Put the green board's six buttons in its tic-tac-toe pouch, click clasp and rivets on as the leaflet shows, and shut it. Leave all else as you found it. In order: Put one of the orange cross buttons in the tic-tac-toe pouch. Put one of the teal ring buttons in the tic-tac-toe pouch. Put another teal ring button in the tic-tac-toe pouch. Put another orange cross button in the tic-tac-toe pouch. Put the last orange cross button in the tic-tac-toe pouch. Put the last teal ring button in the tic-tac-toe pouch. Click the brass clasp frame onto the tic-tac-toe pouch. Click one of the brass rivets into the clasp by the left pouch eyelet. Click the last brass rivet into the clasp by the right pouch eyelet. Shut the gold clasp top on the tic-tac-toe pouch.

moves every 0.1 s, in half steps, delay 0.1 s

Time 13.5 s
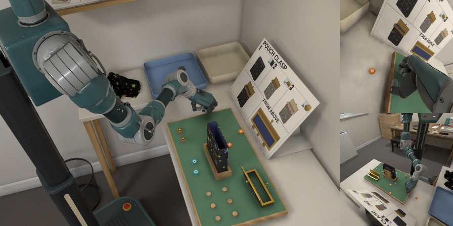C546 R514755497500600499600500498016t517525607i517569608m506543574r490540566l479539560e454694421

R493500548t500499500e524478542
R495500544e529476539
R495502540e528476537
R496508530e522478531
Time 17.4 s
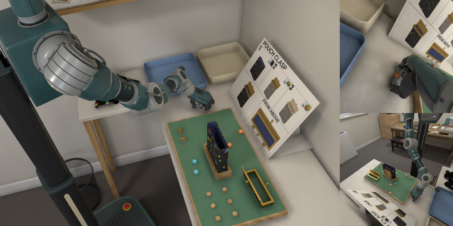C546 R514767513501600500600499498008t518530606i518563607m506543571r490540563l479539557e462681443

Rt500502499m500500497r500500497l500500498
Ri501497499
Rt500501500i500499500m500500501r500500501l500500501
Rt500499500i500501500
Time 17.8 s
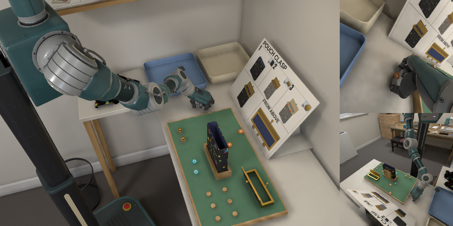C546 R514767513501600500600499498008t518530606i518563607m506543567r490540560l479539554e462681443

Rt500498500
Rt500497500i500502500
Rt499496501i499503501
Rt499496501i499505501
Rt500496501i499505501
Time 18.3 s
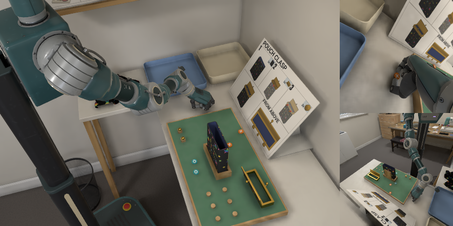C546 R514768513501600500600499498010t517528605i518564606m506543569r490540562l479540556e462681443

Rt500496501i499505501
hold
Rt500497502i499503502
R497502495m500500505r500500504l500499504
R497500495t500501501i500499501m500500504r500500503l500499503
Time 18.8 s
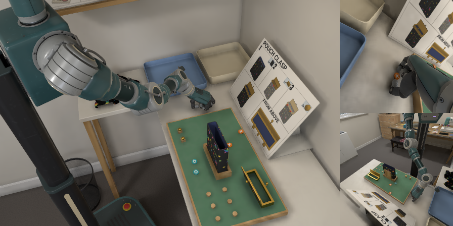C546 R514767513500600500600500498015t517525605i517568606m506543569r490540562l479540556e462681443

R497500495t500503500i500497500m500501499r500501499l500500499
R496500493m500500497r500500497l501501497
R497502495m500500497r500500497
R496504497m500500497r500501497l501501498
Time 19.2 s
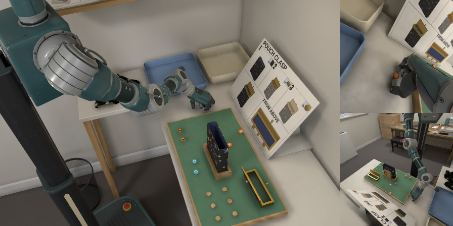C546 R514767512500600499600500498012t517528606i518565607m506544570r490540562l479540556e462682442

Ri500501500r500501498l500501499
R496504497t500499501i500502501m500500499r500501500
Rm500500502r500500501l500499501
Rt500498501r500500502l500499502
Rm500500503
Rt500502500i500498500m500500501
Ri500497500m500500498r500500499l501501499
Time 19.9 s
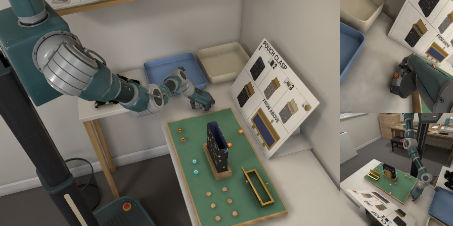C546 R514767512500600500600500498012t517528605i518566606m506544570r490541562l478540556e462682442

Rt500503500m500500497r500500497l501501498
Ri500498500m500500497
Rt500503500i500498500m500500497r500501497l500500498
Rl500500498
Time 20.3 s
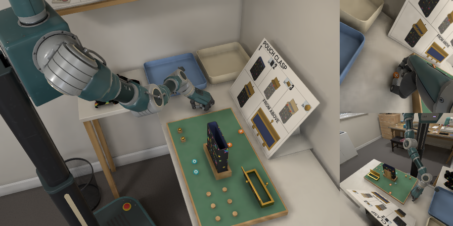C546 R514767512501600500600499498009t517530605i518564606m506544567r490541560l479541554e462682442

Rt501502500i501497500m500501498l500501498
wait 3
R497502499t500503500i500497500r500501499
R497500499
R497498499
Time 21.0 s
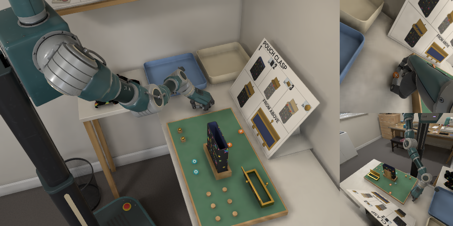C546 R514767512501600500600499498008t517531606i518563607m506545565r490543557l479542552e462682442

R496496500
R496492500t500504499i500496499
R496490500
hold
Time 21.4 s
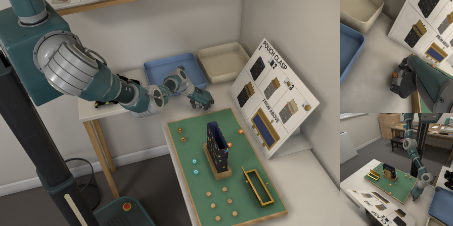C546 R513766512500600499600500498008t517531607i518562608m506545565r490543557l479542552e462682441

Rt500502499i500498499m500500501r500499501l500499501
Rm500499502r500499502l500499502
hold
Rm500500502r500500502
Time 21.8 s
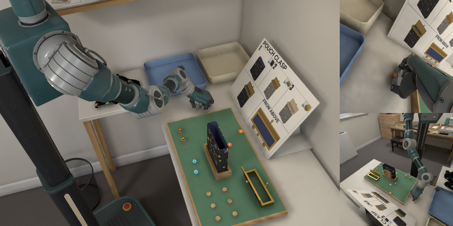C546 R513766512500600499600500498007t517531607i518562608m506544566r490542559l478541554e462683441

hold
R498496501
R498494501
R497494499
R498496497
R497496499
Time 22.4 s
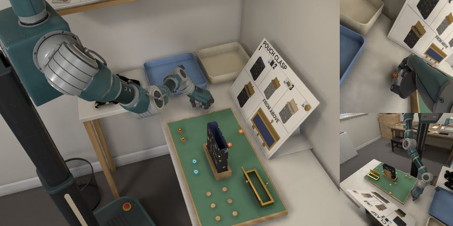C546 R513765512500600499600500498007t517531606i518562608m506544568r490542560l478541554e463683440

R498492501
R498492501
R499494498
hold
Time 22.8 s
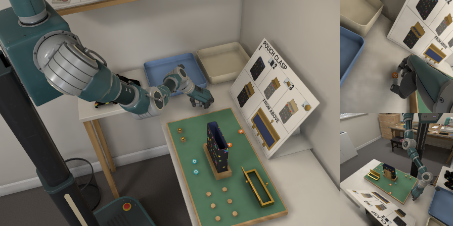C546 R513764512500600500600500498007t517531606i518562608m506544568r490542560l478541554e463683439

hold
hold
R497494499
R497488499
R498480501
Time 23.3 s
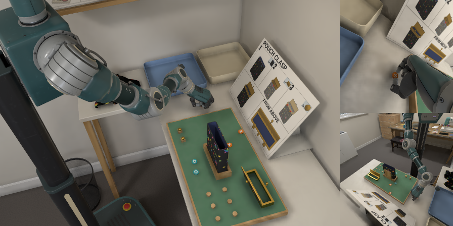C546 R513764512500600499600500498007t517531606i518562608m506544568r490542560l478541554e463683439

R497474502
R497466499
R498458497500502500500
R498450492
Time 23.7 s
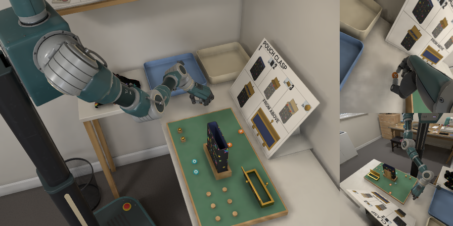C546 R513759512500600500600500498007t517531606i518562608m506544568r490542560l478541554e463684437

R497444486500504500500
R495440475500506500500e489516472
R495438466500510500500e469522474
R496440456500512500500t501503499i501497499e465524474
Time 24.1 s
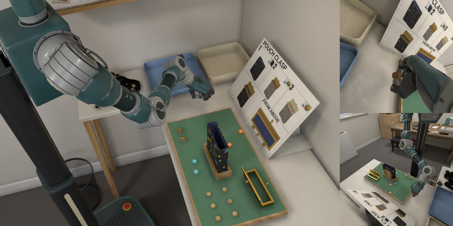C546 R513748509500600500600500495007t517531606i518562608m506544568r490542560l478541554e463687431

R499442450500514500500
R500444447499516498500t501504498i501496498m500500499r499500499
R500442447499516498500m500500498r499500498l500500499
R498442448498516501500
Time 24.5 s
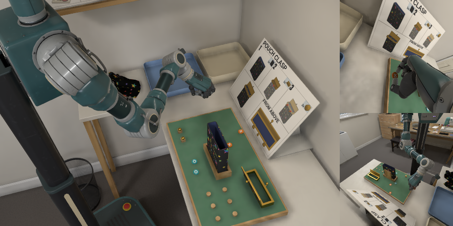C546 R513736500500600501599500485007t518531607i518562608m506544567r490542560l478541554e458691424

R498440448498516501500m500500498l500501499
R497442449498516501500r500501499
R497444449500516500500
R498448448500516500500e489508488
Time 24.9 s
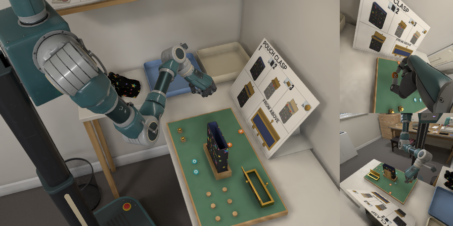C546 R513724489500600500597500474007t518531606i518562608m506544565r490542558l478541553e458693419

R497452446498514501500e480510493
R500460443497516499500e470510496
R503468436499516498500e474510490
R506480433499518498500
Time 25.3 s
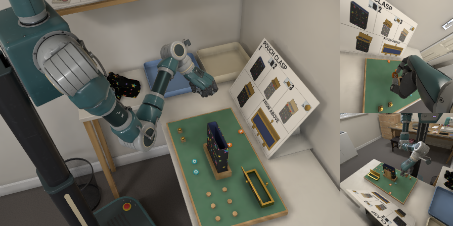C546 R513714478500600500593500464007t518531606i518562608m506544565r490543558l478541553e454695416

R507490427498518501500
R508496424498518501500
R507498423500518500500t499503499i500497499m500500501r500499500l501499500
R508496424499518498500m500500502r500499501l501499501
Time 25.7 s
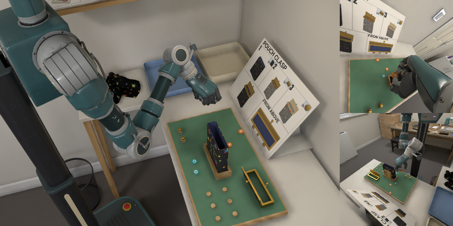C546 R515712463500600500588500453007t518531606i518562608m506544565r490543558l478541553e451697410

R509496426499518498500r500499502
R509498426498518501500m500500502l500500501
R508500429498518501500
R509504438500514500500
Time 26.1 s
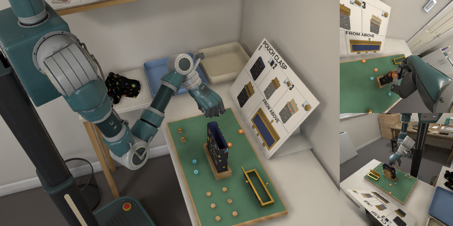C546 R517711448500600500582500442007t517531607i518562608m506544567r490541560l478541554e449698402

R505510449499512498500e494500464
R502514460499510498500
R501516469499508498500
R497520483
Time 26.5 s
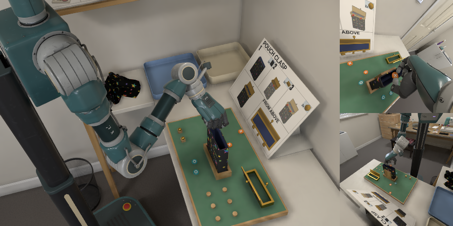C546 R519713436500600500576500435007t517531607i518562608m506544567r490541560l478541554e447698396

R497522495
R496520500
R498512501
hold
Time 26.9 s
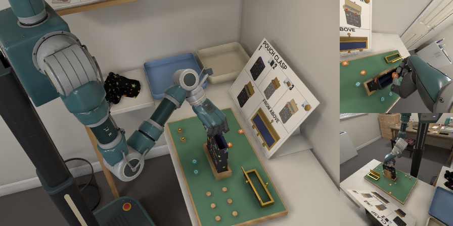C546 R519717434501600500575499434007t517531607i518562608m506544567r490541560l478541554e445698394

R497500499500500500500
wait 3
R497500502t500501499i500498499
Rt499500500i500499500
Rt500499500i500501500
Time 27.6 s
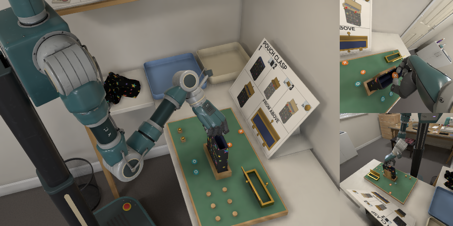C546 R519718434500600500575500434007t517531607i518562608m506544567r490541560l478541554e445698394

Rt500498500i500502500
Rt500496500i499504500m500500501r500500501l500500501
Rt500493501i499507500m500499503r500500502l500500502
Rm500499505r500500503l500500502
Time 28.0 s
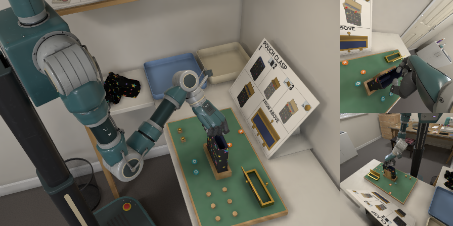C546 R519718434500600500575500434012t517528607i517566608m506544568r490541560l478541555e445698394

Rt500497500
Rt500499499m500500503r500500502l500500502
Rr500500502
Rm500500501
R497496499m500500501r500500502l501500501
R496490500r500499501
